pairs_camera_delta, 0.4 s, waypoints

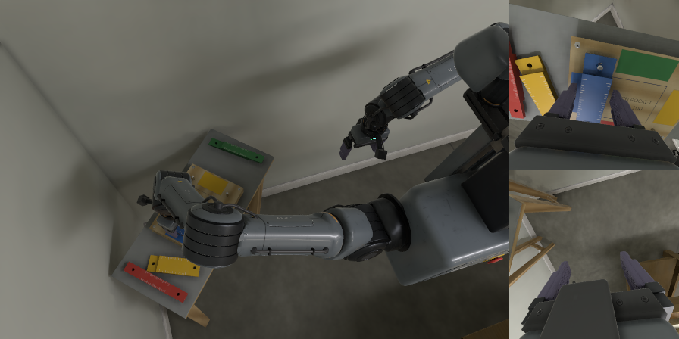R 319 -58 1090, -3 45 89, 96 -24 15, 94. L -235 169 1110, -3 45 89, 46 -79 41, 62. Base. Camera 1132, 3 -45 -89

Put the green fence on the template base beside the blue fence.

R: position x=+0 y=+0 z=+0 | L: position x=+15 y=-41 z=-25 rotation rx=-0.1 ry=-0.3 rz=-0.5
